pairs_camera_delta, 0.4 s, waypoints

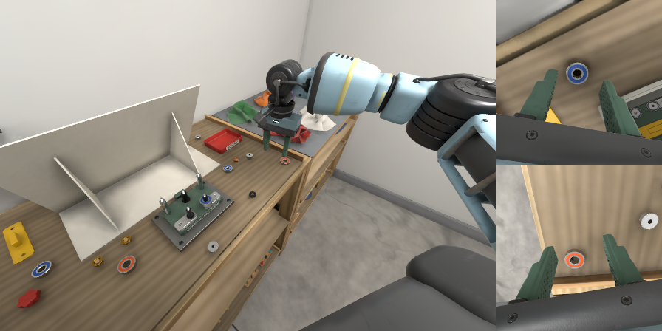R 86 -51 558, 0 75 66, -86 -34 38, 53. L -567 57 467, -4 63 78, 98 -15 16, 49. Base. Camera 1290, 0 -75 -66

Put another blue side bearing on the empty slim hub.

R: position x=+45 y=-10 z=+41 rotation rx=+0.1 ry=-0.8 rz=-1.0 | L: position x=+0 y=+0 z=+0 rotation rx=-0.1 ry=+0.1 rz=-0.1 | base forward=+0 left=+0 turn_left=+0.0
